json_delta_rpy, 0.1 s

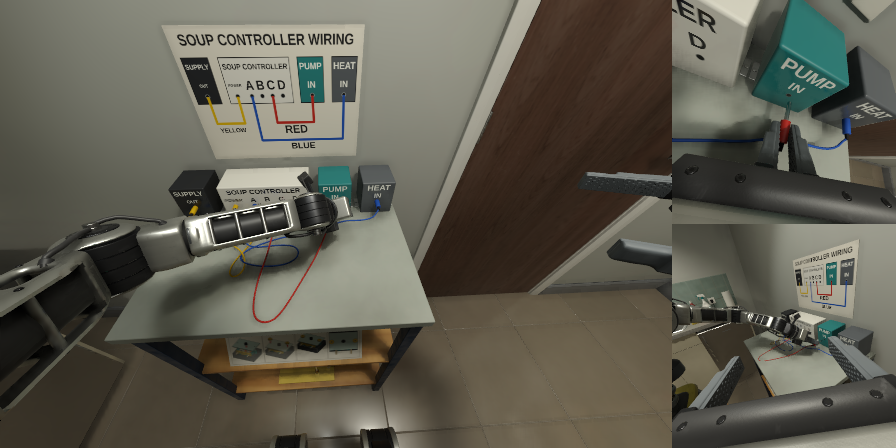R 288 -312 1146, 48 87 -14, 88 -48 3, 110. L 577 -26 896, 70 -24 -67, -1 -95 32, 12. Base. Camera 122 -4 1307, 71 -4 -70, -5 -100 0

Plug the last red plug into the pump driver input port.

{"left": {"rotation": {"roll": -0.1, "pitch": 0.0, "yaw": 0.1}, "grip": 0.00}}
